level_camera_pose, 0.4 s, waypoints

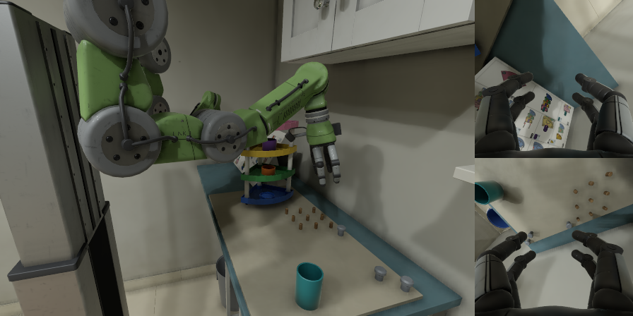R 245 235 610, 22 97 -6, 17 3 99, 71, tips 18 -50 147, 18 37 147, -18 38 147, -18 -40 147. L -91 310 1130, 12 98 17, -84 0 55, 66, tips 18 41 147, 18 -41 147, -18 -41 147, -18 41 147. Base. Camera 478, 0 29 96, 100 0 0
R561559402522597494517503599071t500500500i500500500m500500500r500500500 L477578532512598517416500555066t500500500i500500500m500500500r500500500 B500500500

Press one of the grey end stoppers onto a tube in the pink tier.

R576574385524596490531502595046t500518500i500491500m500490500r500511500
